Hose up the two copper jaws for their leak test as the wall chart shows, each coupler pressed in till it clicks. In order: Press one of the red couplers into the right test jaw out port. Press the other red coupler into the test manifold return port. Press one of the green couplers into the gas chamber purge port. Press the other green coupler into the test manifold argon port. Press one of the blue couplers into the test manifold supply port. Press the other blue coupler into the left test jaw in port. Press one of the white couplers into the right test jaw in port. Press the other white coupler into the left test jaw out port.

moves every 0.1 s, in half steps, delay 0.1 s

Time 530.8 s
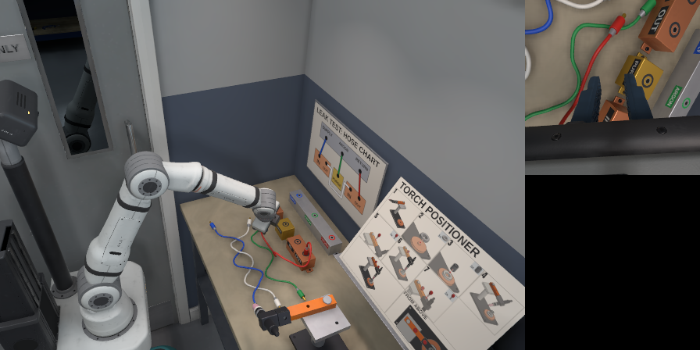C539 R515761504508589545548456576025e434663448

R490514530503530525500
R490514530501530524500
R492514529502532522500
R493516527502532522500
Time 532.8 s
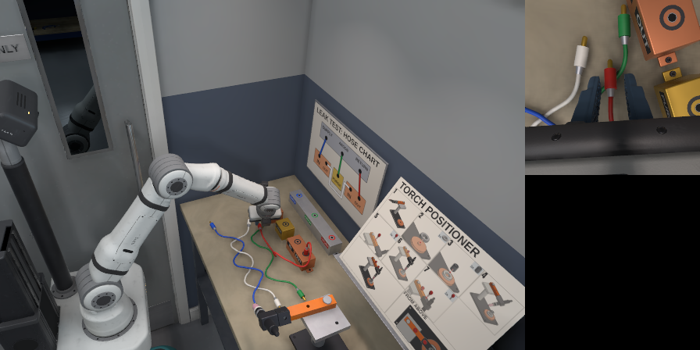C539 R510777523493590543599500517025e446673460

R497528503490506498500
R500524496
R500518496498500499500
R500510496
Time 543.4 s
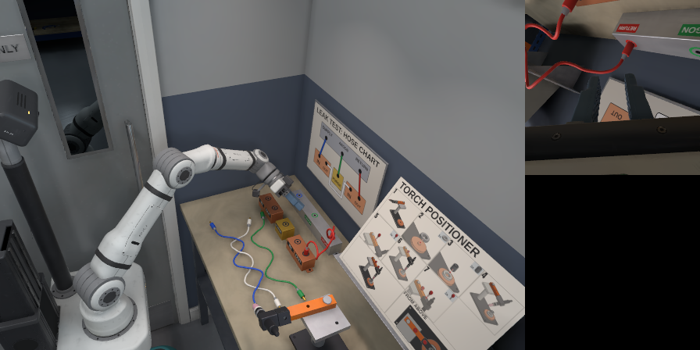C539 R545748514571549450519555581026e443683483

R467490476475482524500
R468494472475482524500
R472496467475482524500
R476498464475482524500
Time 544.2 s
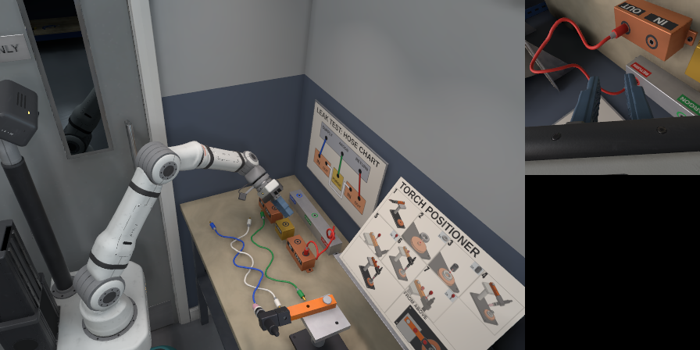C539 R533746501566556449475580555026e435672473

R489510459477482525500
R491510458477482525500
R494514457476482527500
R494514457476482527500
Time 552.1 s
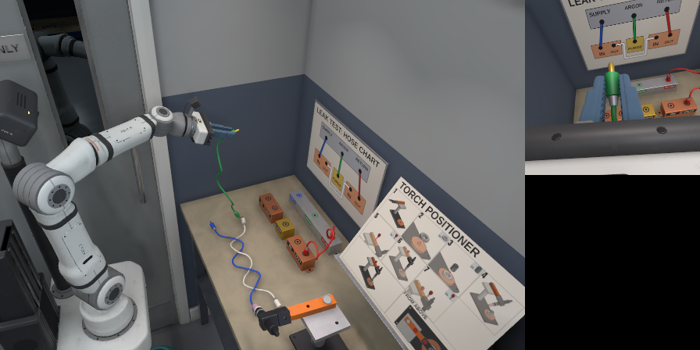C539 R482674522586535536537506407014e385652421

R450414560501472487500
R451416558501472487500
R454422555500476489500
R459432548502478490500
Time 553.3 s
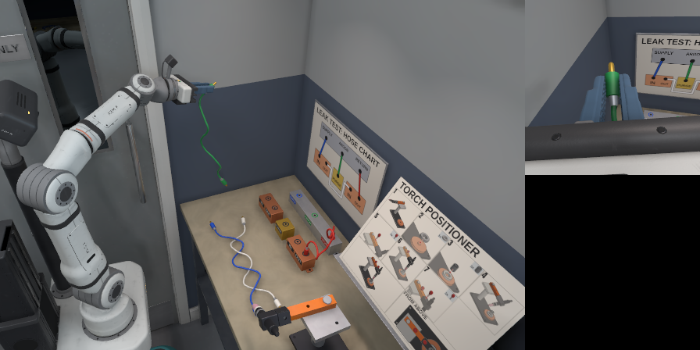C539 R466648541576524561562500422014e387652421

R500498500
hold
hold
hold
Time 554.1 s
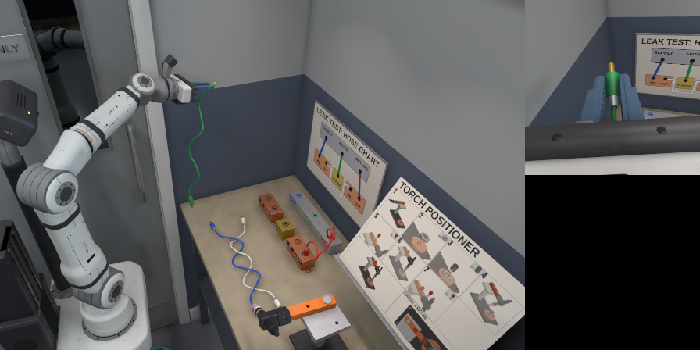C539 R466647541576524561562500422014e387652421

hold
hold
hold
hold
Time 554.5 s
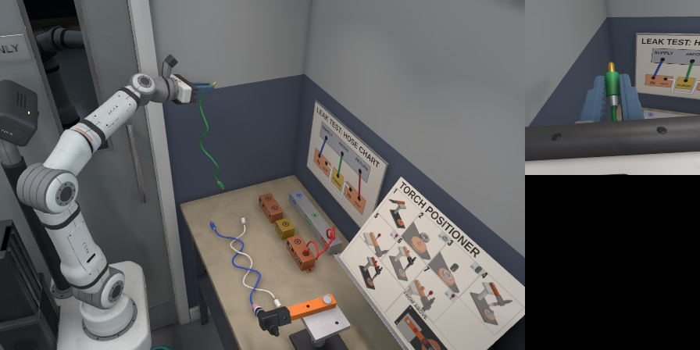C539 R466647541576524561562500422014e387652421

hold
hold
hold
hold
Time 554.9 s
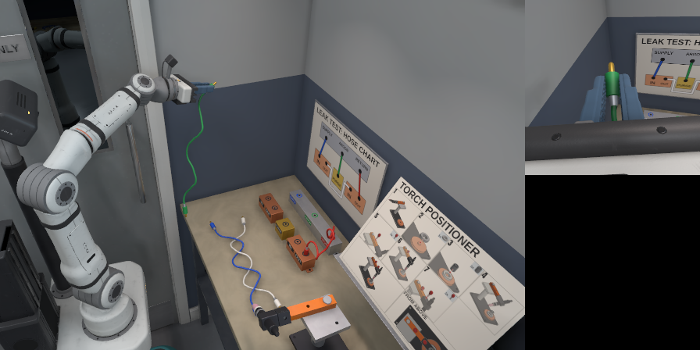C539 R466647541576524561562500422014e387652421

hold
hold
hold
hold
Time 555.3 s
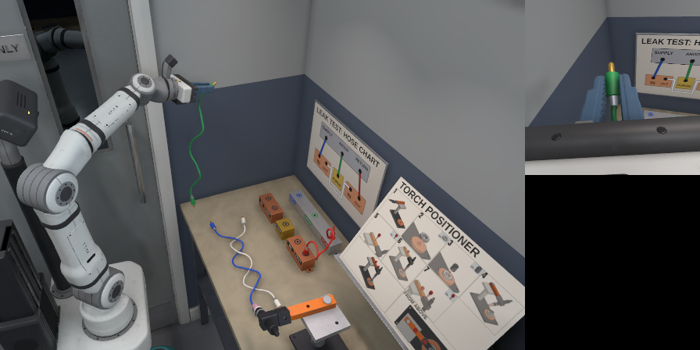C539 R466647541576524561562500422014e387652421

hold
hold
hold
hold
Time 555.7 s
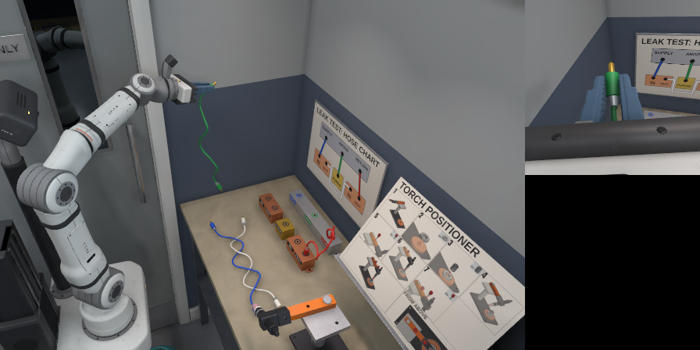C539 R466647541576524561562500422014e387652421

hold
hold
hold
hold
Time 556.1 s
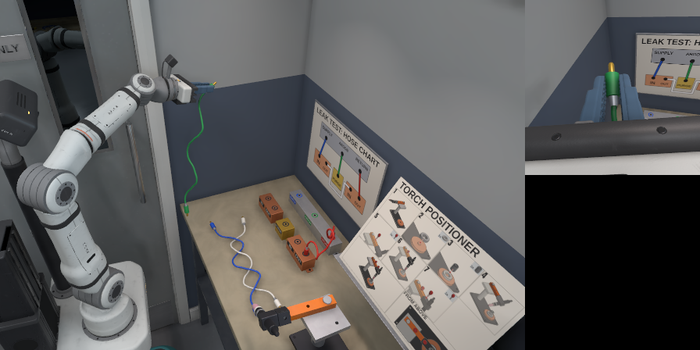C539 R466647541576524561562500422014e387652421

hold
hold
hold
hold
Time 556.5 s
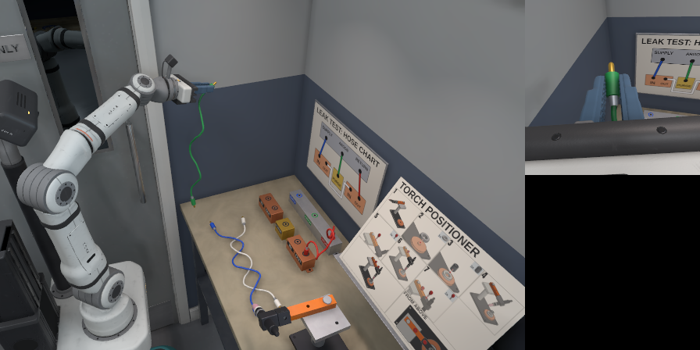C539 R466647541576524561562500422014e387652421

hold
hold
R501514498498502504500
R503532499501502509500
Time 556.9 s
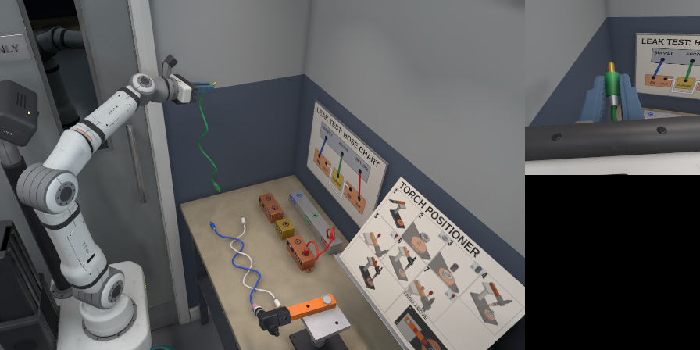C539 R466648541576524560562500422014e387652421

R507550499506504517500
R513560494509508525500
R518564492513510531500
R523562492517512533500
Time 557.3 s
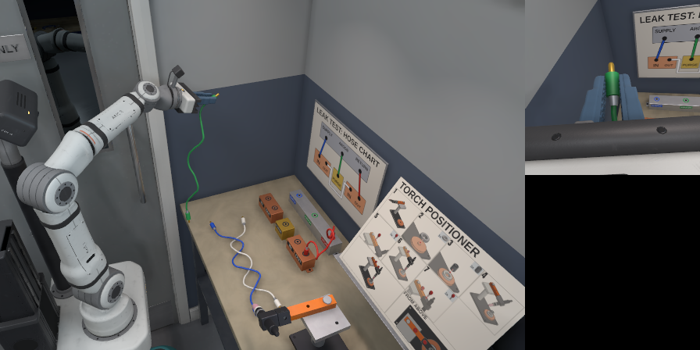C539 R468658540574532559558512420014e387652422

R528558490517516533500
R530556489517518533500
R532554489517518533500
R533552487518518531500
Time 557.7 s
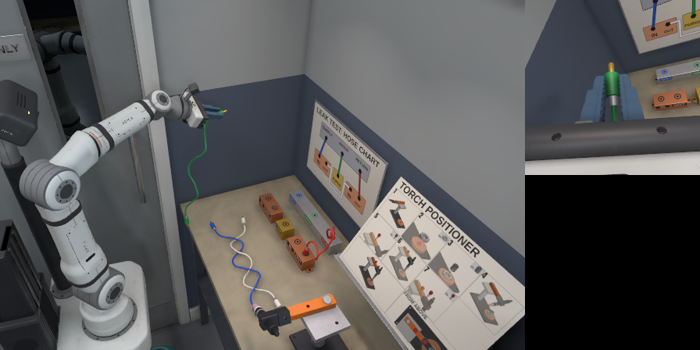C539 R474671538572542555543535417014e388652424

R534550486518520529500
R534550486518520529500
R536550486518520531500
R536550486518522531500
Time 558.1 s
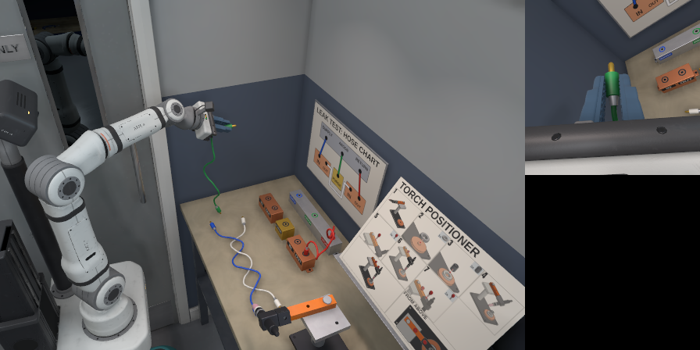C539 R480680536570549552525551418014e389652428

R536548486517522528500
R534548486517522528500
R536548486517522528500
R534548486518524529500
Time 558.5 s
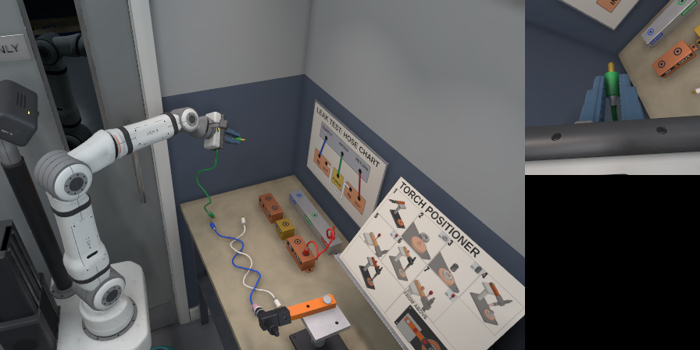C539 R488692533565559548497565424014e392652432

R534550486517524528500
R533550487517522528500
R533550487517522528500
R531548487517524526500
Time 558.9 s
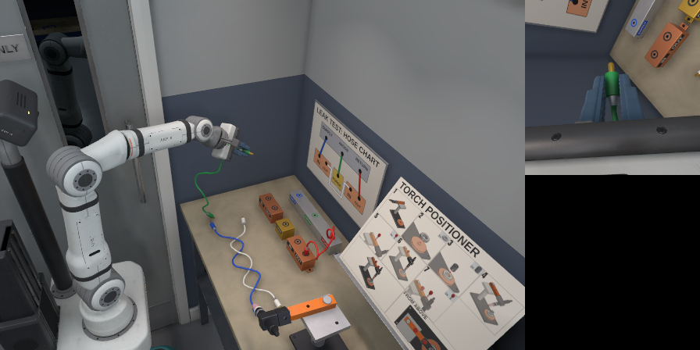C539 R496702531560566546471571436014e397652437

R531550487517524526500
R530550489517524526500
R533550487517524528500
R531550487517524526500
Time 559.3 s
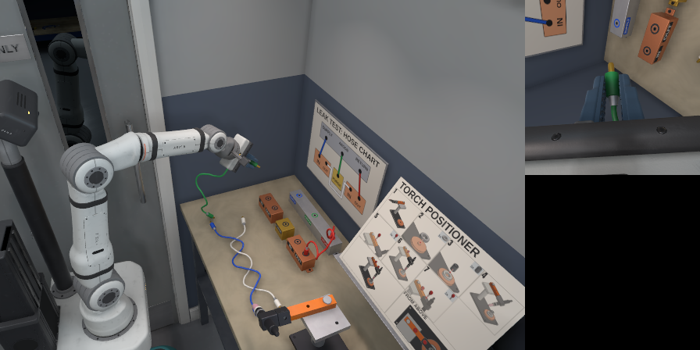C539 R501712528555571544450570450014e402653441

R531550487519524527500
R530550489519524527500
R533550487517524526500
R532550489517524526500
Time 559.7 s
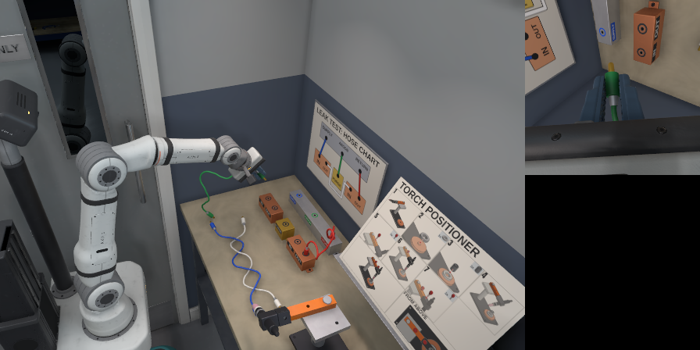C539 R509723526547576545427562472014e409654445

R530550489517526526500
R531550487518526525500
R531548487520524525500
R533550487520524525500
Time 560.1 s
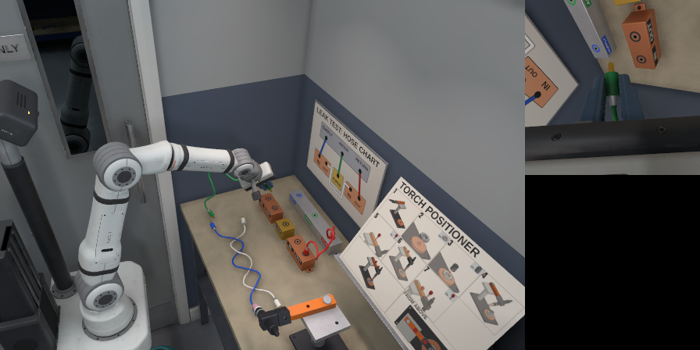C539 R515733524541578547414551491014e417657448

R532550489520524525500
R532548489521526523500
R533548487521526523500
R533550488521524523500
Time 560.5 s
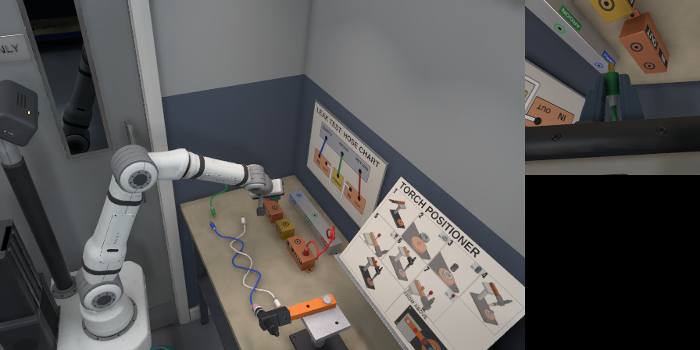C539 R523744521535578552406531516014e427660450

R532552489521524523500
R532550489521524523500
R528550490519524523500
R525548491516520519500
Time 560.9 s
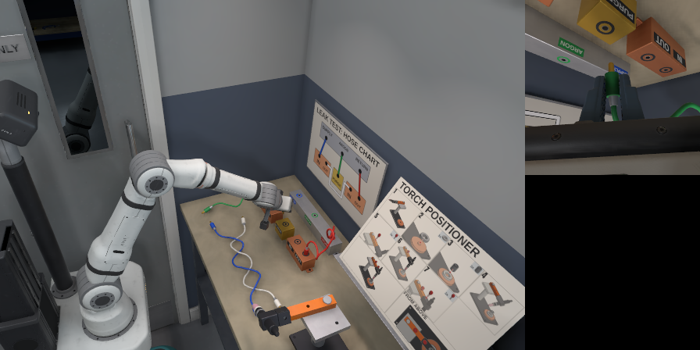C539 R530755519531576558407511536014e437665452

R517536494512514513500
R510524496506508507500
R505512498503504503500
hold
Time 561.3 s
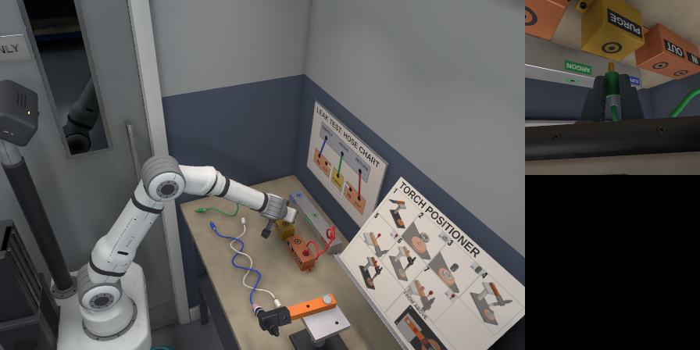C539 R533762518530574560410500544014e443669452

hold
hold
hold
hold
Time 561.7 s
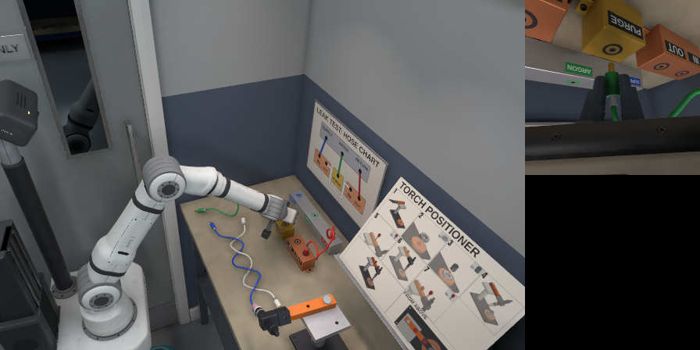C539 R533762518530574560410500544014e444669453

R497506503
R496514505499500502500
R498520506
R499522502
R498522499
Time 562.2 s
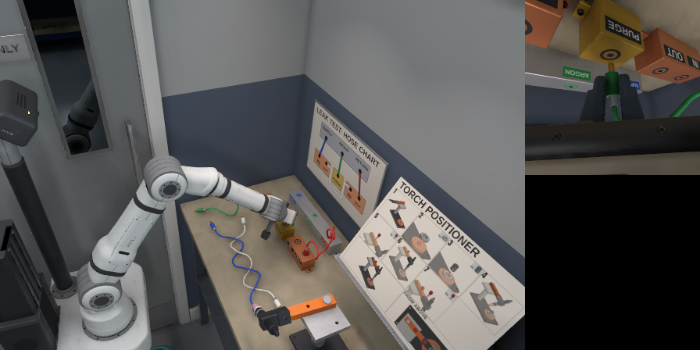C539 R533765519529575560410499545014e445670453

R498522499
R500524500
R498528499
R498532499497500501500
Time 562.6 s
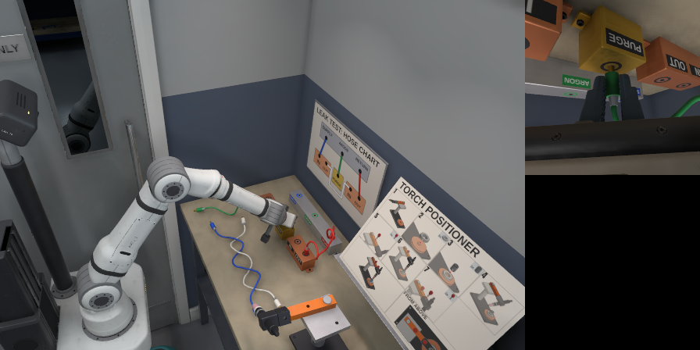C539 R533769519530574560410500545014e446671454

R498532499
R500532500
R498522499
R498514499
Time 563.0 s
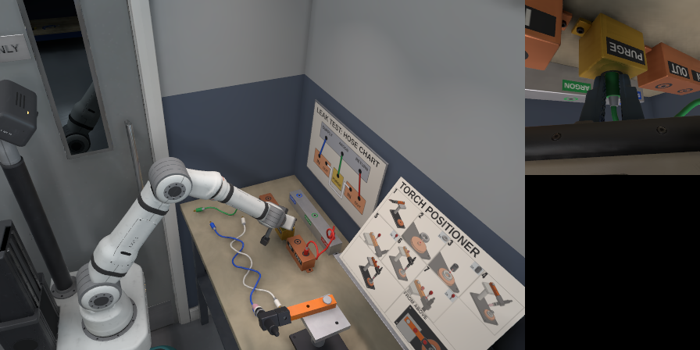C539 R533771519530573561411500545014e447672454

R498504499
R498500499
R498496499
hold
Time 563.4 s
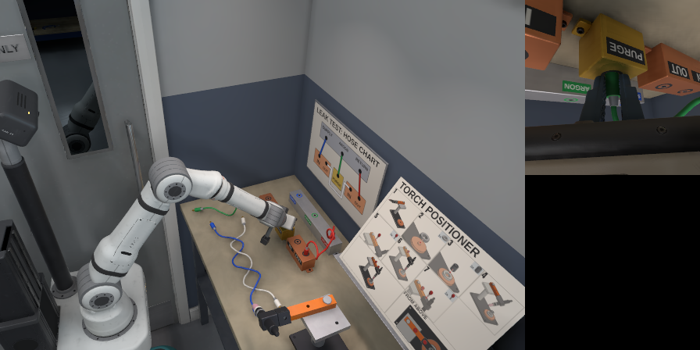C539 R533771519530574560411500545014e447672454

hold
hold
R498496499500500500512
hold
hold
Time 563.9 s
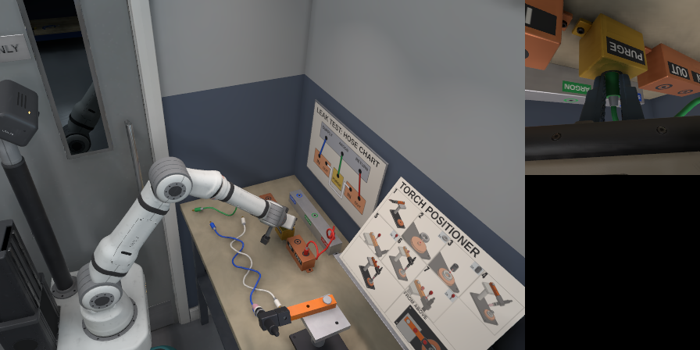C539 R533771519530575559411500545014e447672455

hold
R499498497
R495492491
R486482481501500503500
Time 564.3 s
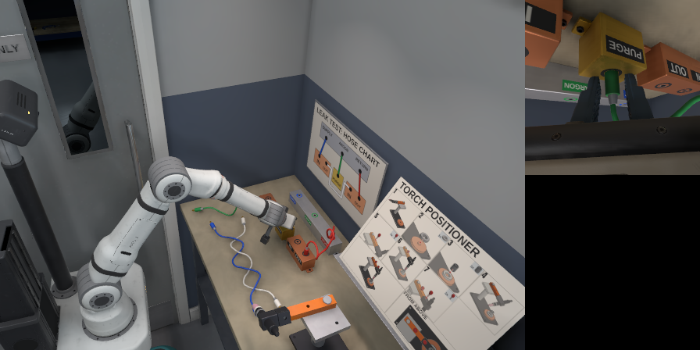C539 R533770519530575559411500545026e447671454

R470474477500502506500
R454472479499506513500
R438478494497512523500
R430486508494516530500
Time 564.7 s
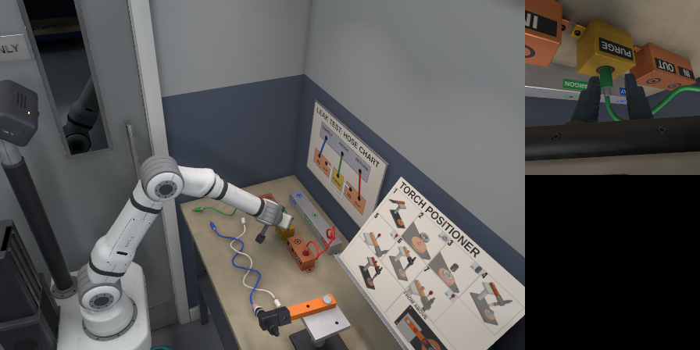C539 R527766515527576559412496546026e441667451

R427492520494518532500
R427496525494518532500
R429498525493520534500
R430500528491520533500
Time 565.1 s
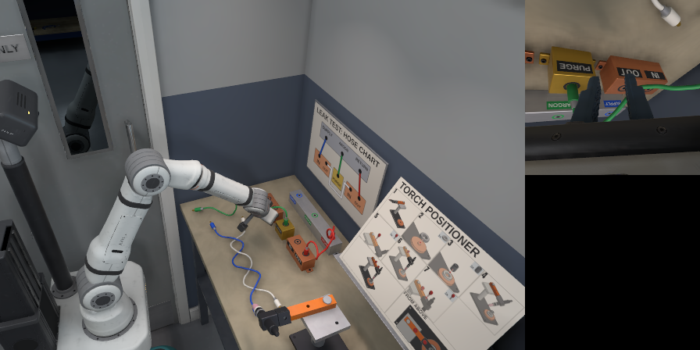C539 R512764517517583553421480558026e433663452

R432500529492520531500
R432500529490522530500
R435502528488522530500
R436502530488522530500
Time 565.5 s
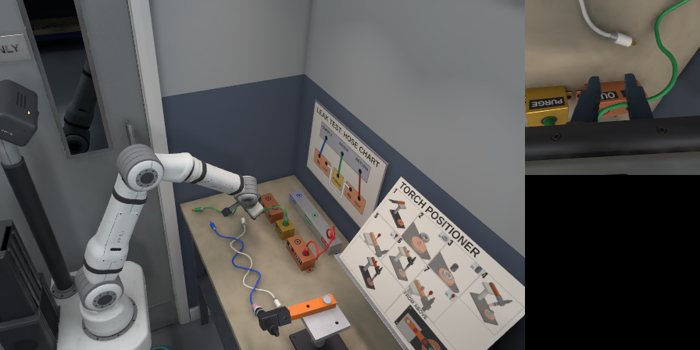C539 R498764523505589545437468570026e429662455

R437502528487524527500
R439504529487524527500
R440504532485524526500
R442506531485524526500
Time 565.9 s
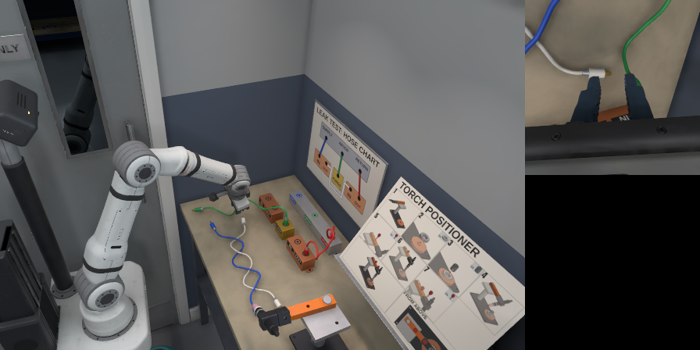C539 R484764529494593536456465583026e426662458

R443506529483524526500
R445506529483524526500
R446508528481524525500
R446508528482524523500
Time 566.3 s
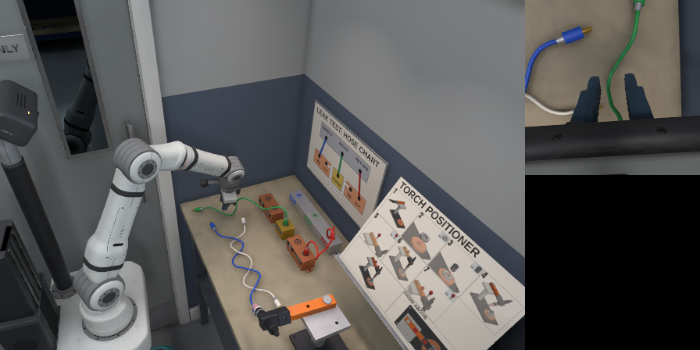C539 R473766535482595527478470593026e425663464

R448508527482524523500
R449510525480524522500
R452512524478524523500
R454514522478522521500
